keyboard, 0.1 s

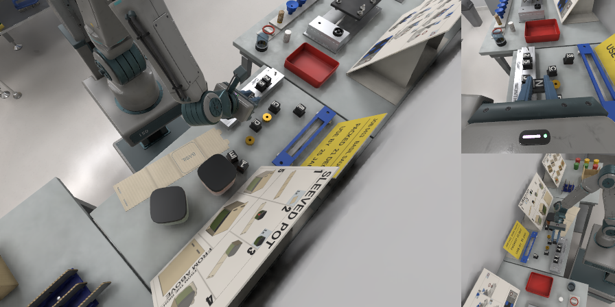R 66 576 438, 55 59 59, 73 -1 -68, 23. Camera 670, 1 91 41, 100 -1 0

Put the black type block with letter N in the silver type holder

> a10 f2 w3 x23
